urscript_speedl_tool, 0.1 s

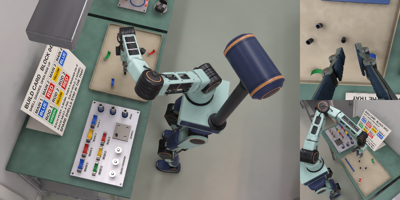R 19 1518 899, 0 100 -1, 12 -1 -99, 26. Base. Camera 1641, 9 90 42, 100 -10 0

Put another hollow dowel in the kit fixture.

speedl(in_tool([0.009, -0.054, 0.115, 0.00, 0.00, 0.00]), a=5)
rq_move(207)
set_base([0.000, 0.000, 0.00])
